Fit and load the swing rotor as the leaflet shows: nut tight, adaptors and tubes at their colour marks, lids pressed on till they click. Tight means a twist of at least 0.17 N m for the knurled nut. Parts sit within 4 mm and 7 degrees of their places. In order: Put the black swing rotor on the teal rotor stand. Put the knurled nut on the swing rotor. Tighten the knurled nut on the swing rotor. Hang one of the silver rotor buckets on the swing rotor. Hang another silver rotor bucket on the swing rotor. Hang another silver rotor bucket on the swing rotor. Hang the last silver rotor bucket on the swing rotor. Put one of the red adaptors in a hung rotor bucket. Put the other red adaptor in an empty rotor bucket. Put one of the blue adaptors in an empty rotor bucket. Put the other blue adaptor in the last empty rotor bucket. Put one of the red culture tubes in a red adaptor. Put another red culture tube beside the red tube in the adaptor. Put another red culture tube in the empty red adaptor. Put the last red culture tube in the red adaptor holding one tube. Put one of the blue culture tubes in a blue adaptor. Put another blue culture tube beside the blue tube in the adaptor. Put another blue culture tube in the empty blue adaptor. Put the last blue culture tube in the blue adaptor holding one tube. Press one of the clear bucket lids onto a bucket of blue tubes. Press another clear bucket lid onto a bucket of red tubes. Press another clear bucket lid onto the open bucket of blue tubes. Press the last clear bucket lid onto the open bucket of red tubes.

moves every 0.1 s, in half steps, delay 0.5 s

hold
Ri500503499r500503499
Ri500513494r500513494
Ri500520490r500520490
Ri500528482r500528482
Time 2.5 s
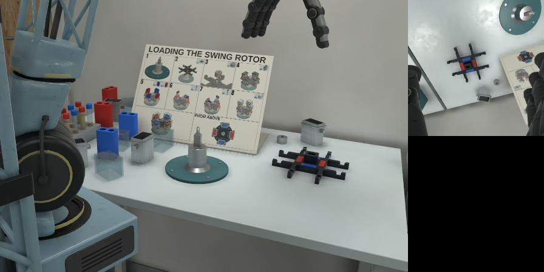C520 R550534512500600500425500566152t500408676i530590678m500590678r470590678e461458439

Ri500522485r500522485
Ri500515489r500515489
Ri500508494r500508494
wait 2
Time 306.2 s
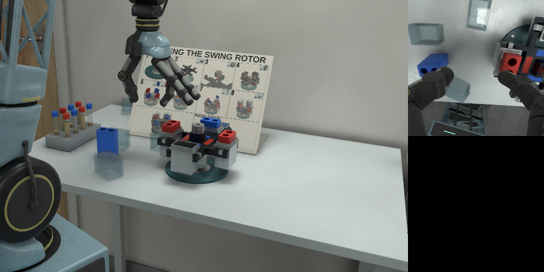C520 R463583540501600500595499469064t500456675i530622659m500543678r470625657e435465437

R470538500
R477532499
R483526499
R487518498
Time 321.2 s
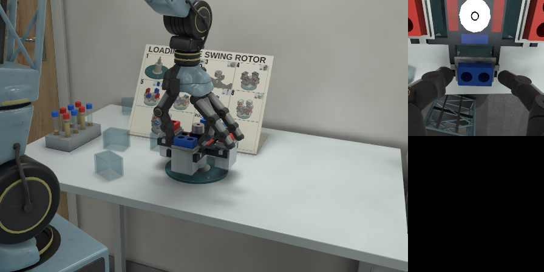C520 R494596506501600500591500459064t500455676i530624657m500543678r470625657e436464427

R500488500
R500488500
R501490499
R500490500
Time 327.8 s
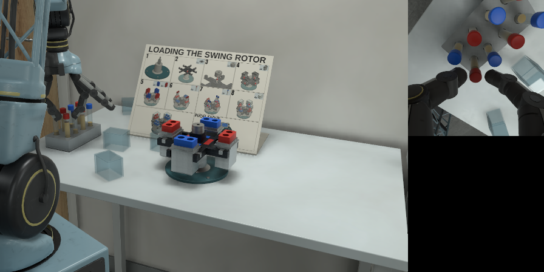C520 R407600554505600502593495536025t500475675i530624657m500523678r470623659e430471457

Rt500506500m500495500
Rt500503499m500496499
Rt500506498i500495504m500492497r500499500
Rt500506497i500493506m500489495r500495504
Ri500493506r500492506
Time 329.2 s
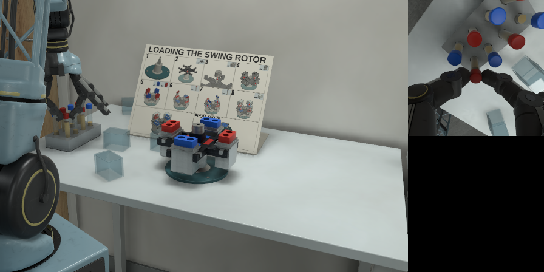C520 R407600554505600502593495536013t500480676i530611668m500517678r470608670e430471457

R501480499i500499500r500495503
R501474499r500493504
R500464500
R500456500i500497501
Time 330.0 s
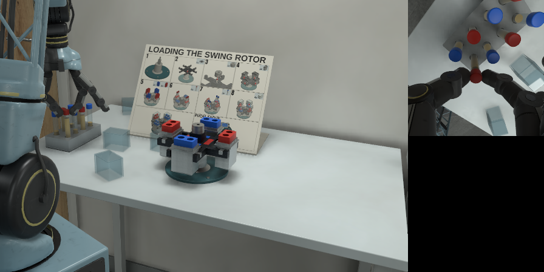C520 R407596553505600502593495536013t500480676i530599675m500517678r470602673e430470454

R549446480500506500500
R562456473499508501500
R571464468497508500500
R572466470499508499500
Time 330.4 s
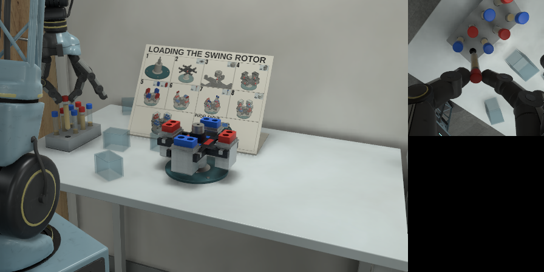C520 R407584553505600502593495536013t500480676i530595676m500517678r470600674e429467448

R575466470499508499500
R575466470500510500500
R577470469500510500500
R578476467499512499500
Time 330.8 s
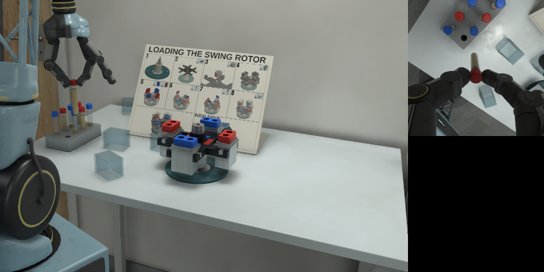C520 R419573548504600502595495532013t500480676i530595676m500517678r470599675e428465437

R581484470499514499500
R582490472499516499500
R585494472499518499500
R584498473499520499500
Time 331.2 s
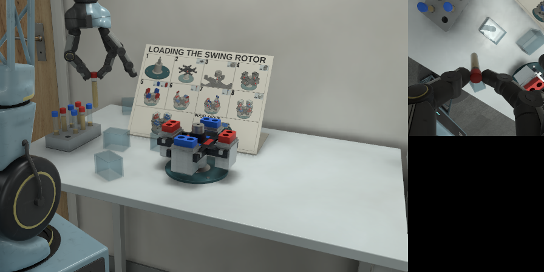C520 R435566542505600502597495525013t500480676i530595676m500517678r470599675e427463429

R582500474500520500500
R584500473500520500500
R585498475499520499500
R586500476499520499500
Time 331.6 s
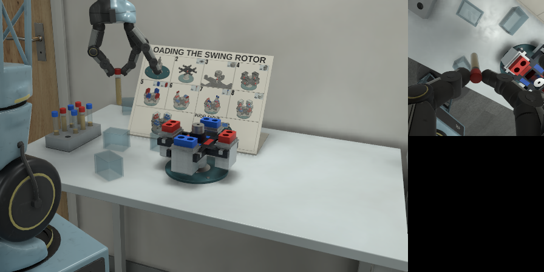C520 R452563535505600501599495515013t500480676i530595676m500517678r470599675e427463425

R585500475499520499500
R584498473499520499500
R581498473500520500500
R578500476501520499500
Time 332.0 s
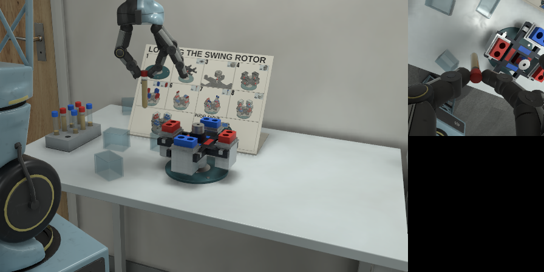C520 R470563529505600500600495500013t500480676i530595676m500517678r470599675e429463425

R573500477500518497500
R565498476499516499500
R559502476500514500500
R555506480500514500500
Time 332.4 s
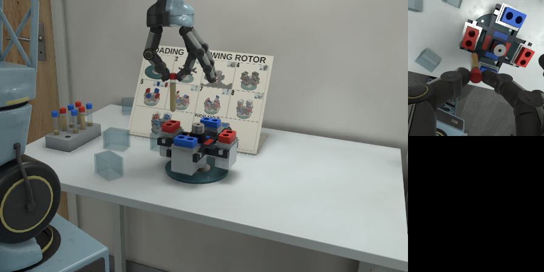C520 R489562524505600499599495485013t500480676i530595676m500517678r470599675e433463426

R549512483499512499500
R542518487500508497500
R530520489501506499500
R523522490500506500500
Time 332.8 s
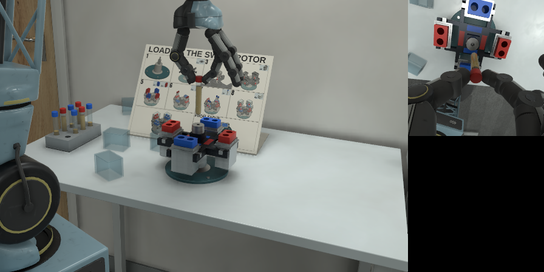C520 R504562519504600498596495472013t500480676i530595676m500517678r470599675e437464428

R520520493
R516516494499504499500
R512512495
R507508496
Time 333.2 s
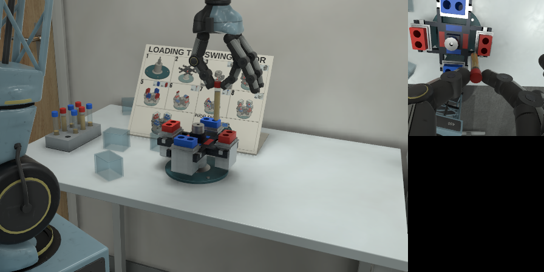C520 R514565515505600498593495465013t500480676i530595676m500517678r470599675e440465431

R504504499
hold
hold
hold
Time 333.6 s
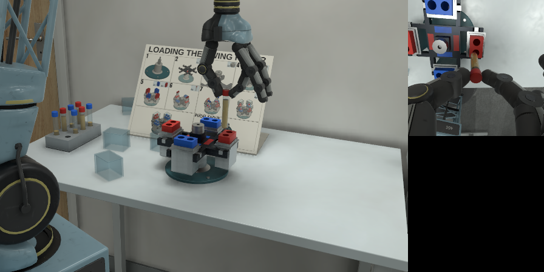C520 R518569514505600498592495461013t500480676i530595676m500517678r470599675e442465432

hold
R499502499
R499504499501500499500
R500506500
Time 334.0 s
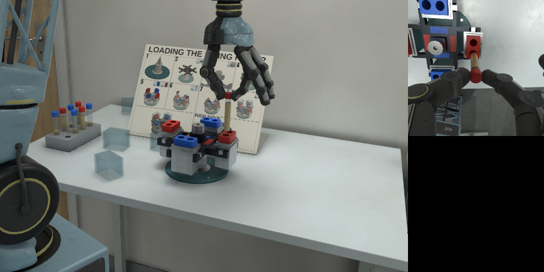C520 R519570514505600497592495461013t500480676i530595676m500517678r470599675e443465433

R500508500
R499512499
R499512499503500500500
R499510499
R501510499
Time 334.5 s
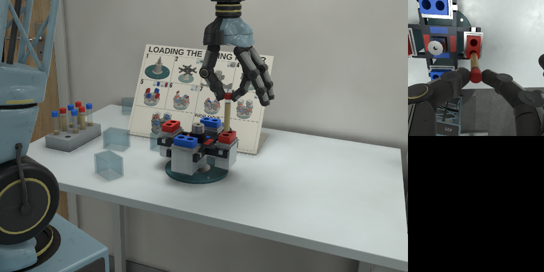C520 R518571513505600498592494461013t500480676i530595676m500517678r470599675e442465432

R501512501
R501512501
R500510500
R500510500
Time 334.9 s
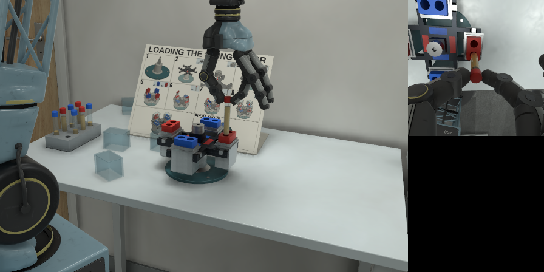C520 R518573513505600499592495461013t500480676i530595676m500517678r470599675e442465432

R500510500
R500512500
R500512500
R500512500
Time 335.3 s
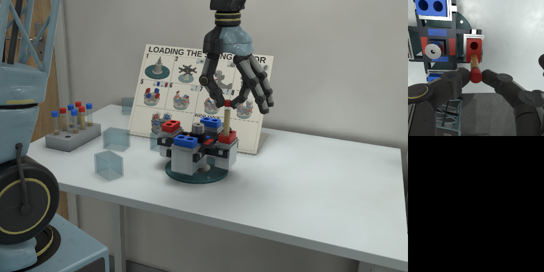C520 R519576514505600499592495461013t500480676i530595676m500517678r470599675e443466433

R500512500
R500510500
R500510500
R500512500
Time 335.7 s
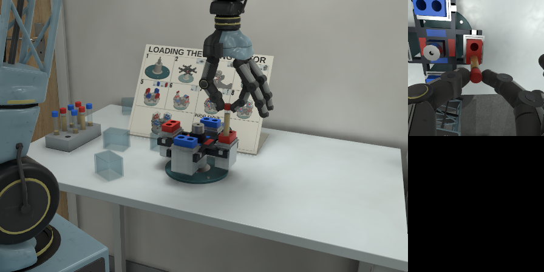C520 R518578514505600499592495461013t500480676i530595676m500517678r470599675e444466434

R500512500
R500510500
R499510499
R500512500
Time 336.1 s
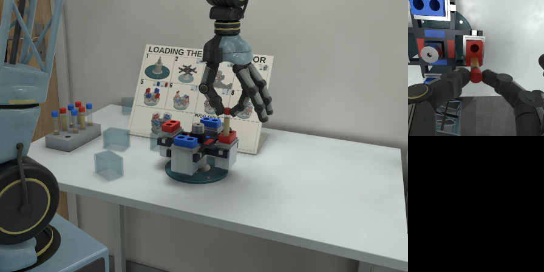C520 R518581514505600499592495461013t500480676i530595676m500517678r470599675e444466434

R500512500
R500510500
R500510500
R500512500
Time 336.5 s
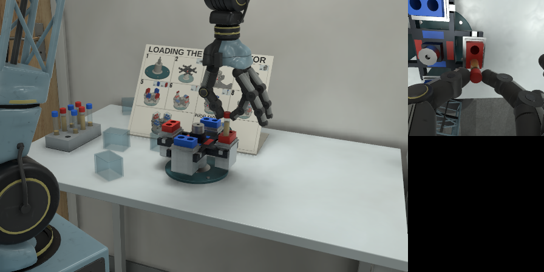C520 R518583514505600499592495461013t500480676i530595676m500517678r470599675e445466435

R500512500
R500512500t500507497m500490497r500498500
R500512500
R500512500
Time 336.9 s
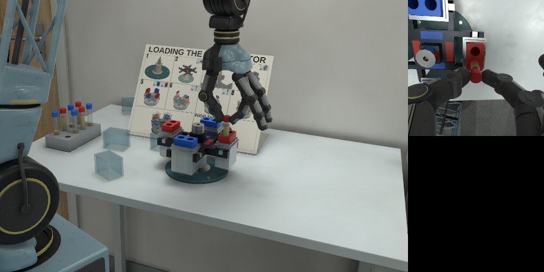C520 R518586514505600499592495461013t500480676i530595676m500517678r470599675e446466436

R499510499r500497501
R499510499
R500510500
R500508500
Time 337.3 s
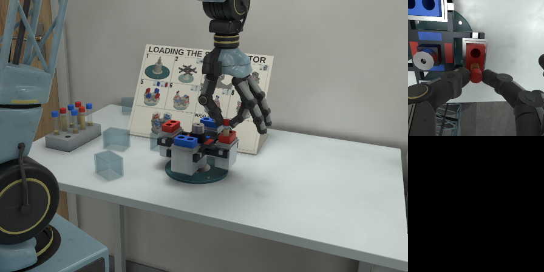C520 R518588514505600499592495461013t500481676i530595676m500517678r470597675e447467437

R500506500
R500506500
hold
R500500500
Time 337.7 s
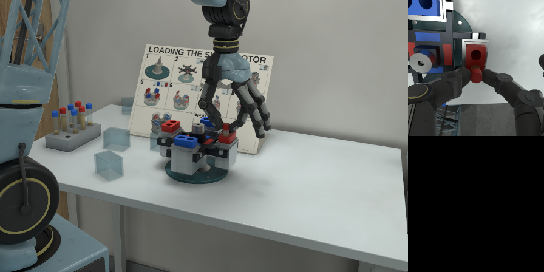C520 R518591513505600499592495461013t500481676i530595676m500517678r470595676e447467437

hold
R500500500
hold
hold
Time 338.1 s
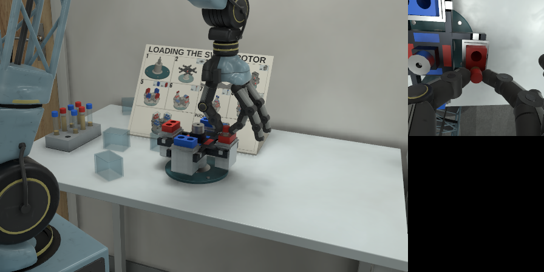C520 R518592514505600499592495461013t500481675i530595676m500517678r470594676e447467438

hold
Rt500505499m500493498
Rt500501499m500498499
Rt500499500m500501500
hold
Rt500499500m500501500
Rt500499500m500501500
Rt500496500i500502499m500504500r500502499
Rt500495500m500505500
Rt500496500i500507497m500504500r500507497
Rt500498500i500517491r500515492
Ri500520488r500517490
Ri500516490r500516490
Ri500513491r500514491
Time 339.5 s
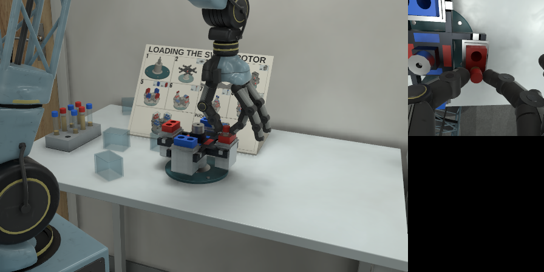C520 R518592514505600499592495461020t500478676i530595675m500521678r470595676e447467438

Ri500509493r500510492
Ri500506495r500508494
Rr500505496
Ri500505496
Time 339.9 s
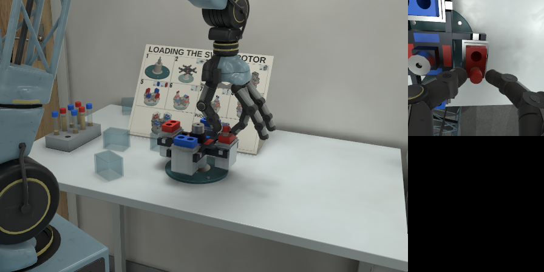C520 R518592514505600499592495461026t500475676i530612666m500524679r470610668e447467438

R500498500
R500492500i500504496
R500482500i500501499
R500468500
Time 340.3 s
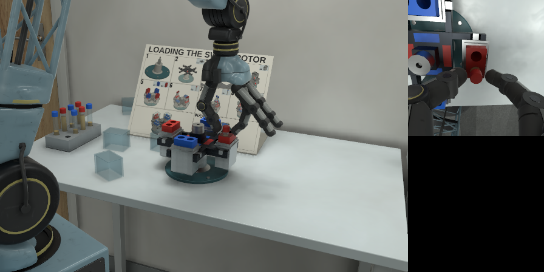C520 R518592514505600499592495461026t500475676i530621660m500524679r470623658e447467438

R497458500
R487452506500498500500
R472452517499494501500
R450470531497490500500
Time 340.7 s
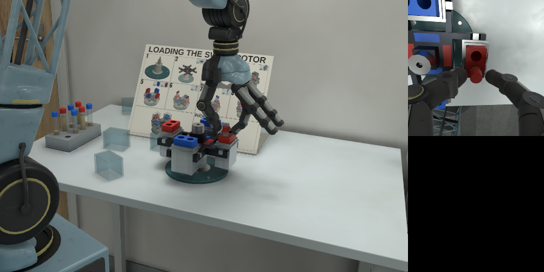C520 R518591514505600499592495461026t500475676i530625657m500524679r470625657e447467437

R433490542499486499500
R422502548500484500500
R421504550500484503500
R419504551499486501500
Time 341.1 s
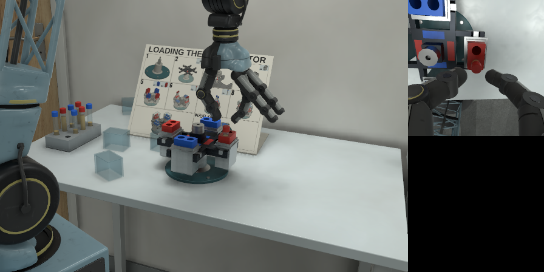C520 R516581515506600500592495462026t500475676i530625657m500524679r470625657e443466434

R417502551500486500500
R415502552501484501500
R418504552501484501500
R418504552500484500500
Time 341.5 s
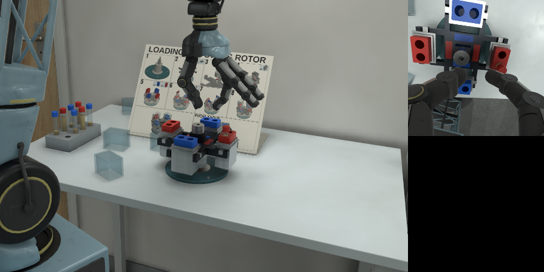C520 R502579524506600499596494472026t500475676i530625657m500524679r470625657e440465435

R414502551500484500500
R417502551501484501500
R419504551500484503500
R421506550500486503500
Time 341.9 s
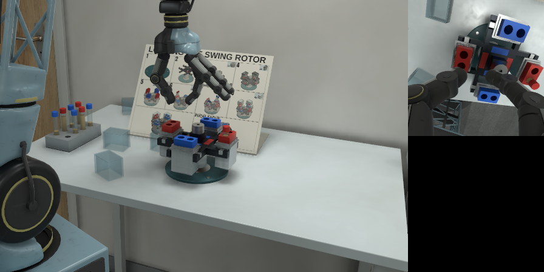C520 R484580535506600500598494483026t500475676i530625657m500524679r470625657e438466438

R419506551501486501500
R419504551500484500500
R421504550500484500500
R420502548501484501500
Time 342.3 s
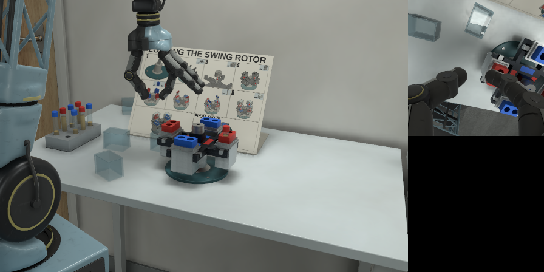C520 R466580546506600500600494495026t500475676i530625657m500524679r470625657e437467443

R418500547501484501500
R417502548501484501500
R421504550500486500500
R422504548500486500500
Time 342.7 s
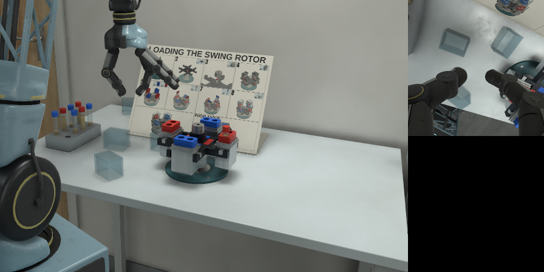C520 R448581557506600500600494507026t500475676i530625657m500524679r470625657e436469451

R424506544501486501500e500520545
R433514539501488501500e510522544
R446520533501490501500e511522542
R455528527501492501500e509522537
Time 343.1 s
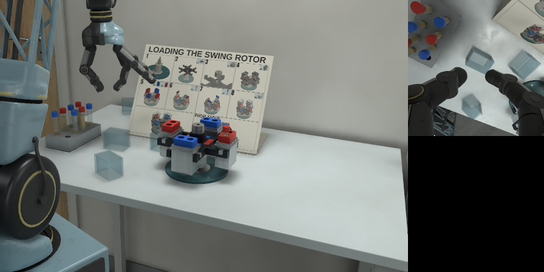C520 R431582568505600501598495518026t500475676i530625657m500524679r470625657e434472460

R464532519501494501500e505518533
R477530516e503516527
R484526512500498500500e507514523
R490520507500498500500e509510516
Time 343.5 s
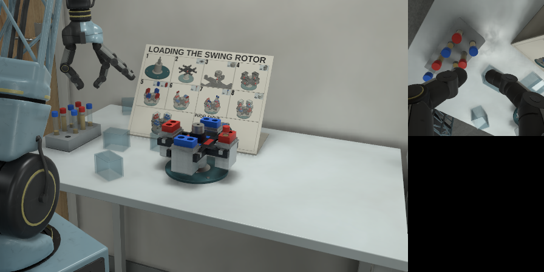C520 R416584577505600501596494527026t500475676i530625657m500524679r470625657e434477470

R496512504
R497506500
R500502500
hold
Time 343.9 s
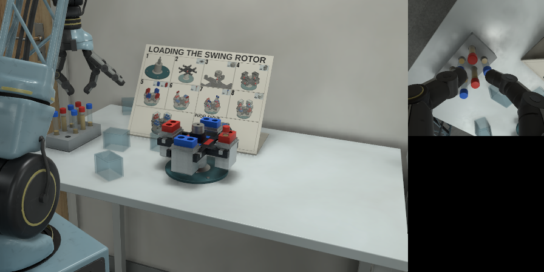C520 R408590581505600501595495531026t500475676i530625657m500524679r470625657e436481477

hold
hold
R500504500
R500506500
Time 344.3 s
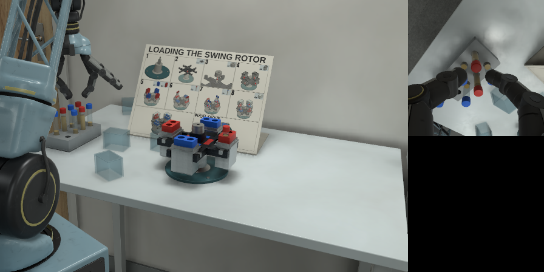C520 R407593582505600501595495532026t500475676i530625657m500524679r470625657e436482478

R500510500
R501510501
R503512500
R503512500
R500510500
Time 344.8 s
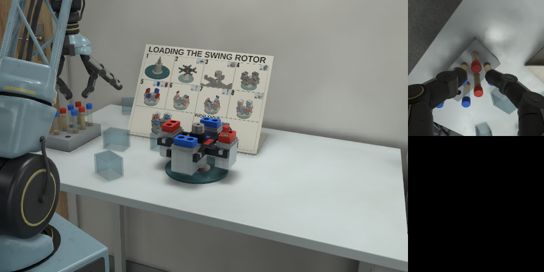C520 R407593582505600501595495532026t500475676i530625657m500524679r470625657e436482478

R500510500
R500512500
R500512500
R500512500
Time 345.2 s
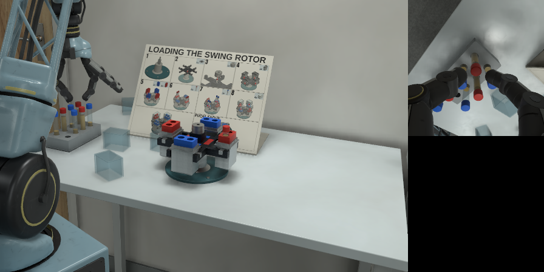C520 R408596582505600501595495532026t500475676i530625657m500524679r470625657e436483479

R500512500
R501510499
hold
hold
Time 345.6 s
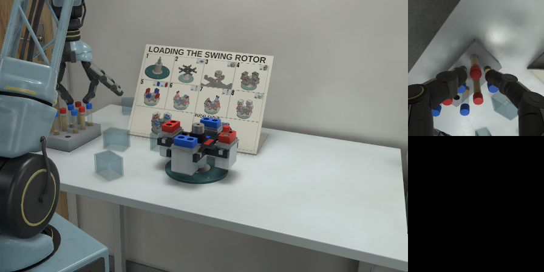C520 R408598582505600501595495532026t500475676i530625657m500524679r470625657e436483480

R500500500
hold
hold
Rm500498499
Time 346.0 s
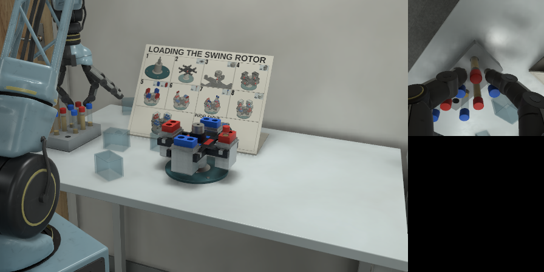C520 R408601582505600501595495532026t500475676i530625657m500524679r470625657e437484481

Rt500504500m500495499
Rt500505500m500494500
hold
Rt500505500m500496500
Rt500501500m500498499
Rt500503499i500497503m500494498r500498501
Rt500506498i500493506m500489496r500494505
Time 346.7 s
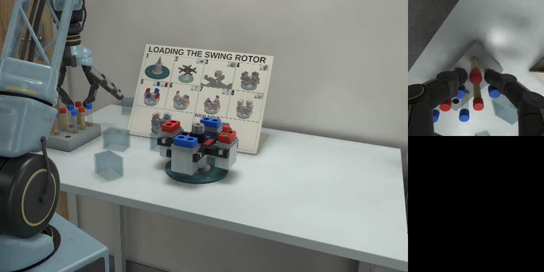C520 R408601583505600501595495532020t500477676i530625657m500520678r470625657e436484481

Ri500493506r500492506
Rt500507498i500492506r500492506
Ri500492506r500492506
Ri500492506r500492505
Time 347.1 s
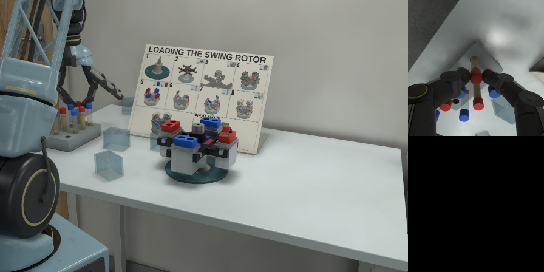C520 R408601583505600501595495532015t500480676i530625657m500518678r470624658e437484481

Ri500492505r500492505
Ri500492505r500492505
Ri500492505r500492505
Ri500492505r500492505
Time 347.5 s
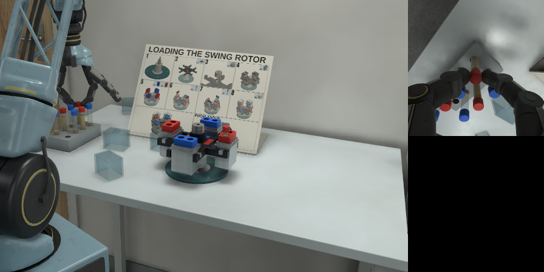C520 R408601583505600501595495532013t500480676i530615665m500517678r470615665e437484481

R500496500i500493504r500492504
R500490500r500492504
R500482500
R500474500i500498501r500496502
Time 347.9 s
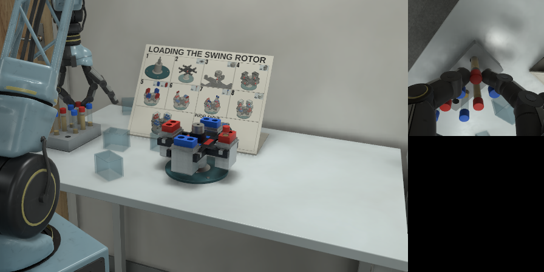C520 R408601583505600501595495532013t500480676i530606671m500517678r470606671e437484481

R500464500
R501456499
R501446499
R500438500
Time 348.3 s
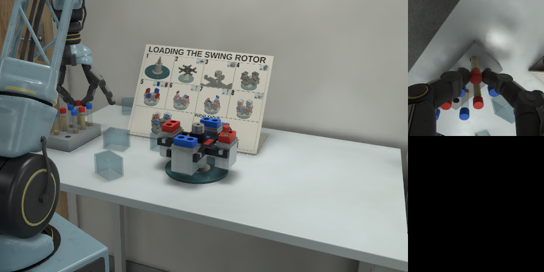C520 R408599583505600501595495532013t500480676i530599675m500517678r470597675e436483480

R499430501
R500420500
R510420493
R525424486500504500500
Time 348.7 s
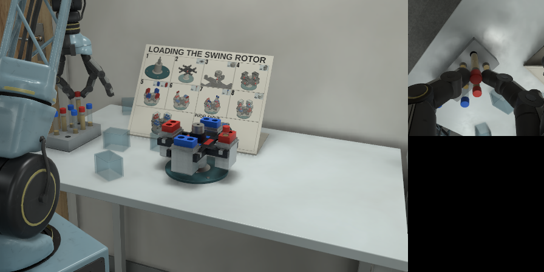C520 R408590583505600502595495532013t500480676i530598675m500517678r470595676e436481477

R547440474500508500500e512482460
R567464464500510500500
R579480459499510501500
R577484457497512500500
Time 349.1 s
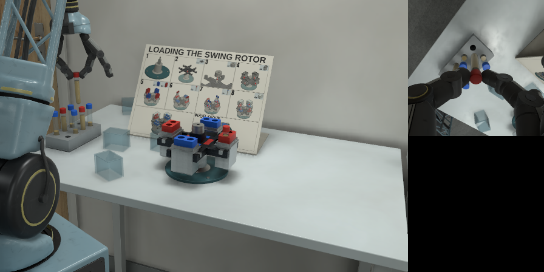C520 R408574582505600502595495532013t500480676i530598675m500517678r470595676e435478472

R577488457499512499500
R577488457500512500500
R580488457500512500500
R581492459499514499500
